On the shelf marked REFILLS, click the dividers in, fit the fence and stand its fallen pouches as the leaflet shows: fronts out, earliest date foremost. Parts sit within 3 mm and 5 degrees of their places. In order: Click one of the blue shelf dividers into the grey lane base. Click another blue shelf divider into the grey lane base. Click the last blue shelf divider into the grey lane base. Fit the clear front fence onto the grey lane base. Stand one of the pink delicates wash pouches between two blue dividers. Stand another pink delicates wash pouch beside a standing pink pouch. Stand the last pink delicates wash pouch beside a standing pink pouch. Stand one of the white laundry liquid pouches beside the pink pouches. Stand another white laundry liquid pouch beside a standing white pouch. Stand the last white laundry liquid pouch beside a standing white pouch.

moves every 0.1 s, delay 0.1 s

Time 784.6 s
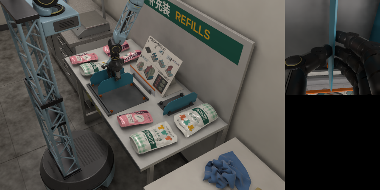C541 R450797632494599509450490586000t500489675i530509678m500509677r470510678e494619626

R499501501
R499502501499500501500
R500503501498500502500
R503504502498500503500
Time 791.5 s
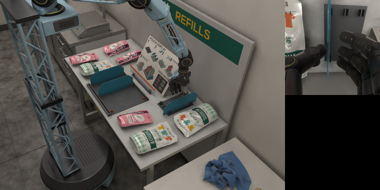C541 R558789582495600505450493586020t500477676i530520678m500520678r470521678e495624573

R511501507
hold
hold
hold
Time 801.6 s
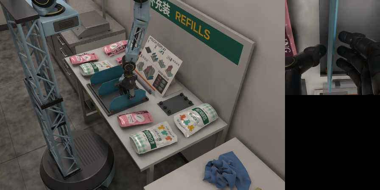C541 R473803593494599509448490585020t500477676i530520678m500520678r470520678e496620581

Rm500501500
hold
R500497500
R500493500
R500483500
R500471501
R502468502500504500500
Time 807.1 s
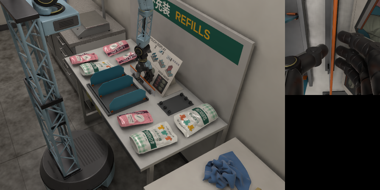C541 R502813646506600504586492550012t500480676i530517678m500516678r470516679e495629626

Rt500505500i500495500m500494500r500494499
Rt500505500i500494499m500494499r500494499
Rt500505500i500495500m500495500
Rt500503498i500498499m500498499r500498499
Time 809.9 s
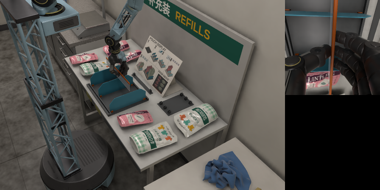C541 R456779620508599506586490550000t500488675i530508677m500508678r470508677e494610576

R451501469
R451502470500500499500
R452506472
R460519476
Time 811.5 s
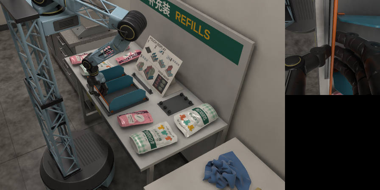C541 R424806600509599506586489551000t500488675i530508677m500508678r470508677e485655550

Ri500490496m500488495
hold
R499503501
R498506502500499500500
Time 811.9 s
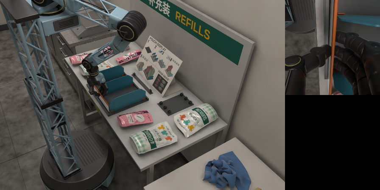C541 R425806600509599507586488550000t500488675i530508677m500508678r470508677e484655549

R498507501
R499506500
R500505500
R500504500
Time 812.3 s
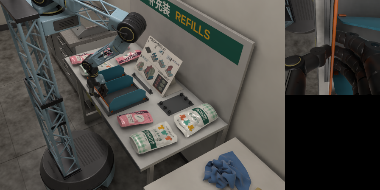C541 R424809600510599507585488551000t500488675i530508677m500508678r470508677e484657550

R499503501
R498503501
R498504500
R500506499
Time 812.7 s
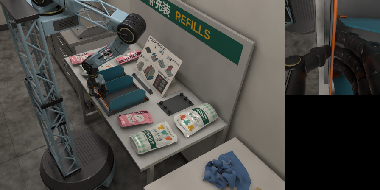C541 R424811601510599507585488551000t500488675i530508677m500508678r470508677e484659550

R501506500
R500506500
R500504500
R500502499
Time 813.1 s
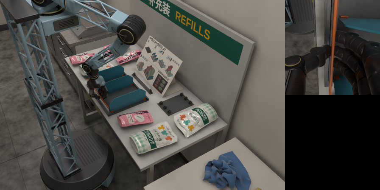C541 R424813600509599507585488551000t500488675i530508677m500508678r470508677e484661551

R500502500
R499502502
R499502501
hold
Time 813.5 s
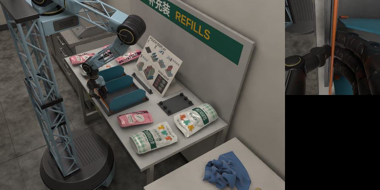C541 R424813601510599507585488551000t500488675i530508677m500508678r470508677e484661551

hold
R500502500
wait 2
R500502499
R501502498
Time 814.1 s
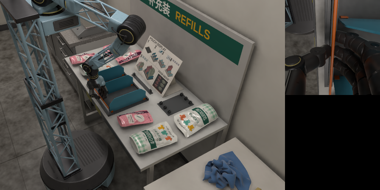C541 R424813601509599507585488551000t500488675i530508677m500508678r470508677e484661551

hold
hold
R500502500
R499502502
hold
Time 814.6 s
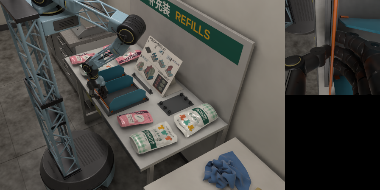C541 R424813600509599507585488551000t500488675i530508677m500508678r470508677e484661551

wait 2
Rt500510496i500495498m500494497r500495498
Rt500499500i500499500m500499500r500499500
Ri500501500m500501500r500501500
R499502501
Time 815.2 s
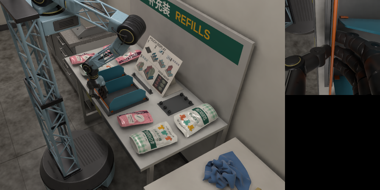C541 R424813601510599507585488551000t500487675i530509677m500509678r470509678e484661551

Rt500500499i500501500m500501500r500501500
Rt500499500i500501500m500501500r500501500
Rt500495500i500505500m500505500r500505500
Rt500489501i500511500m500512500r500511500
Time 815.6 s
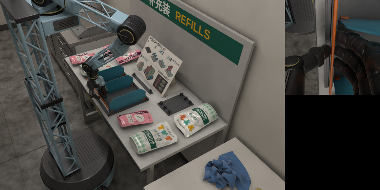C541 R423813601509599507585488551002t500486675i530510678m500510678r470510678e484661551

Rt500487501i500513500m500513500r500513500
Rt500487500i500513500m500513500r500513500
Rt500488500i500512500m500512500r500512500
Rt500488500i500512500m500512500r500512500
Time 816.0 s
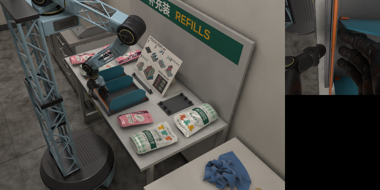C541 R423813601509599507585488551027t500473676i530523678m500523678r470523678e484661551

Rt500488500i500512500m500511500r500512500
Rt500488500i500511500m500511500r500512500
Rt500488500i500511500m500511500r500511500
Rt500487500i500511500m500512500r500511500
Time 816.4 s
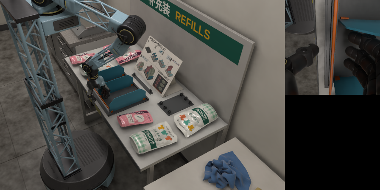C541 R423813601509599507585488551055t500460676i530538678m500537678r470538678e484661551

Rt500487500i500512500m500512500r500511500
Rt500487500i500512500m500512500r500512500
Rt500488500i500512500m500511500r500512500
Rt500488500i500511500m500511500r500511500
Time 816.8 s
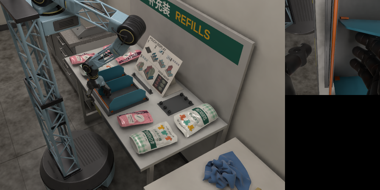C541 R423813601509599507585488551084t500445676i530552678m500552678r470551678e484661551

Rt500488500i500511500m500511500r500511500
Rt500488500i500511500m500511500r500511500
Rt500486500i500511500m500511500r500511500
Rt500488500i500511500m500511500r500511500
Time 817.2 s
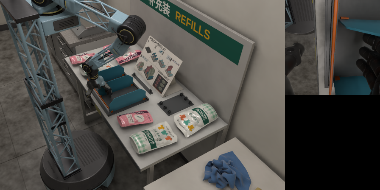C541 R423813601509599507585488551111t500431676i530566678m500566678r470566678e484661551

Rt500489500i500511500m500511500r500511500
Rt500488500i500511500m500511500r500511500
Rt500489500i500510500m500511499r500510500
Rt500491500i500506501m500508500r500510500
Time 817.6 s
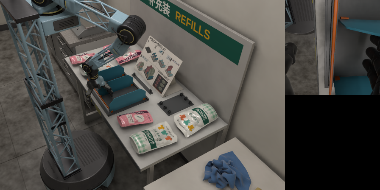C541 R423813601509599507585488551140t500417676i530580678m500580679r470580678e484661551

Ri500507500m500507500
Ri500504500
Rt500499500m500501500
hold
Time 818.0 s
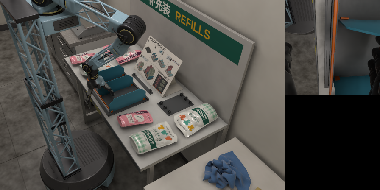C541 R423813601509599507585488551152t500408676i530590678m500591678r470590678e484661551

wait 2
R500497500
R500492500
R500482500e502487497
R500472500e504478496
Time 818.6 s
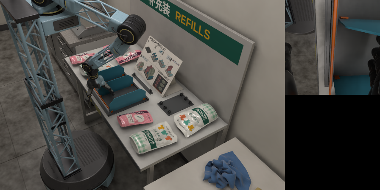C541 R424812601509599507585488551152t500407676i530590678m500590678r470590678e484660551

R500461500e506467497
R500451500e507458498
R500450505500497500500e509456506
R498457511499492501500e512462521
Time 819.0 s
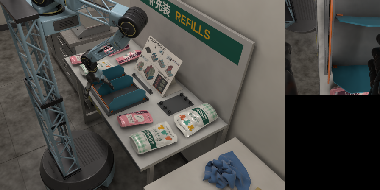C541 R424797601509599507585488551152t500407676i530590678m500590678r470590678e486648550

R497469520499485501500
R497481528499479501500
R496490538499476501500e517491563
R494496549498476501500e512504551
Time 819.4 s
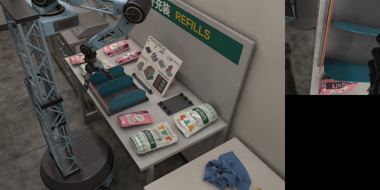C541 R423784608507599508574490566152t500407676i530590678m500590678r470590678e492635564

R492499554498478501500e507514539
R493500553499480501500e506510548
R494500552499482501500e506500565
R494500552499482501500e503492576
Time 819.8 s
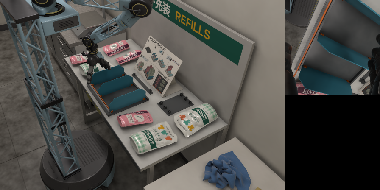C541 R420782628503600507550492586152t500407676i530590678m500590678r470590678e496638584

R494499553499481501500e497488579
R495499552499481500500
R494500553499482500500
R495501555499482500500e482481576
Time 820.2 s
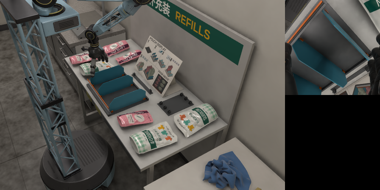C541 R418782649501600505526495596152t500407676i530590678m500590678r470590678e497634616

R495501556499481501500e478476572
R495500555499480501500e473474570
R496499555499480500500e467472570
R495498555499480500500e462471567
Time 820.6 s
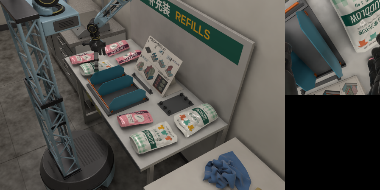C541 R416783671499600504499496600152t500407676i530590678m500590678r470590678e488625647

R495498554499480500500e458471563
R495499553499481500500e455473559
R494499552499482500500e451475555
R494499552499482499500e448477552
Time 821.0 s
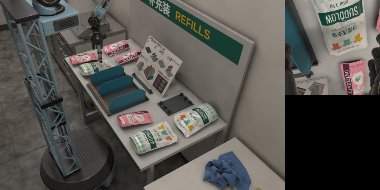C541 R415783693499600502472498596152t500407676i530590678m500590678r470590678e472614674

R494499552499484499500e445479548
R495497551500487500500e447481542
R495499546500493500500e457489531
R496499538e472496520
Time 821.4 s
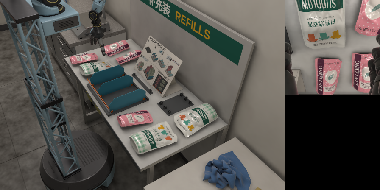C541 R413782714499600500451499587152t500407676i530590678m500590678r470590678e451605694

R497500525
R499499514
hold
R500500501
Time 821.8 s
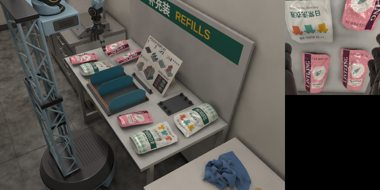C541 R411782726499600500449500586152t500407676i530590678m500590678r470590678e443604700

hold
hold
R503500503501500499500t500501500i500499500m500499500r500499500
R506502508502500499500t500505500i500496500m500496500r500496500
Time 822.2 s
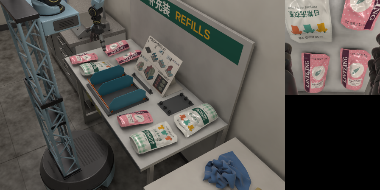C541 R411782726499600500449499586152t500407676i530590678m500590678r470590678e443604700

R511503517504500497500t500508500i500492500m500492500r500493500
R516505525507500495500t500508500i500496500m500496500r500496500
R521506533509500494500t500503500i500496500m500496500r500496500
R525507538511500493500t500502500i500496500m500496500r500496500e513517495
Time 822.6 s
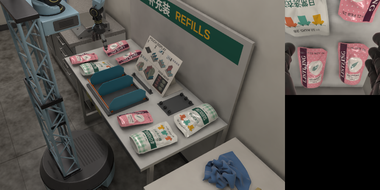C541 R416783733503600505449497586145t500415676i530583678m500583678r470584679e442605701

R528508542512500492500t500502500e518523492
R529509543513500492500t500504501i500499500m500499500r500499500e519527491
R528510544513500492500t500499499e518531492
R527510544513500491500t500499500e516533493
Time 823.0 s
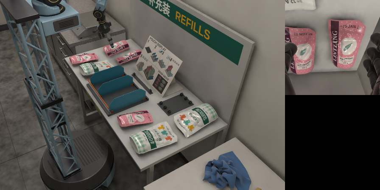C541 R427787749513597520448490585138t500418677i530579679m500579679r470580679e446613699

R526510544513500491500t500508502i500495501m500495501r500495501e513534494
R526511542513500492500t500501499i500500499m500500499r500500499e511536494
R522508537512500493500t500504500i500499500m500499500r500499500e509531495
R518506530510500494500t500497498i500502499m500502499r500502499
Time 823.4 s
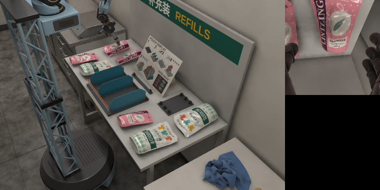C541 R438791767524591535447482583133t500421677i530577679m500577679r470578679e450625697

R513503521507500496500
R508503512505500498500
R504500506
hold
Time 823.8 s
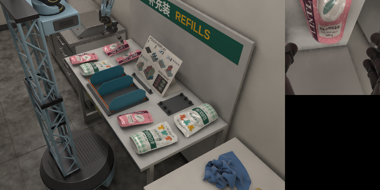C541 R444793777529585543446478581137t500419676i530579678m500579678r470579678e451632697

hold
hold
hold
R500505499
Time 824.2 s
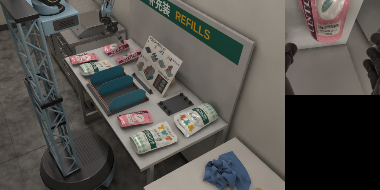C541 R444792777530585544446477581138t500418676i530579678m500579678r470580678e452633696

R500512499e501513499
R499523500e499523499
R500532500e498532499
R500539500501499500500e495538499
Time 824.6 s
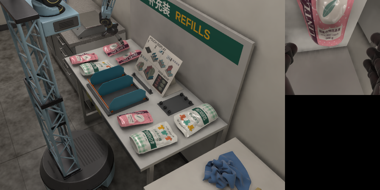C541 R444798777529585544446477581138t500418676i530579678m500579678r470580678e452638696

R499544498e494543498
R500536500e494536497
R500529499e495529497
R500519499e497520497
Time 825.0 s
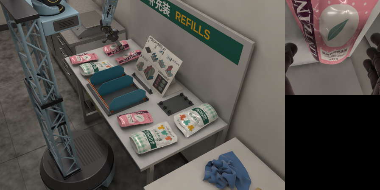C541 R444813777529585544445477580138t500418676i530579678m500579678r470580678e449653696

R500513499
hold
R500506500
Rt500499501
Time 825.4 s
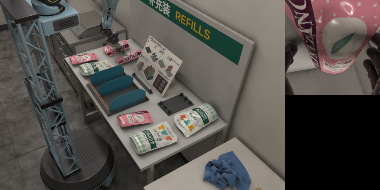C541 R444818777530585544445478581137t500419675i530579678m500579678r470580678e447658696

hold
hold
Rt500505500i500496500m500496500r500496500
Rt500508500i500493500m500493500r500493500
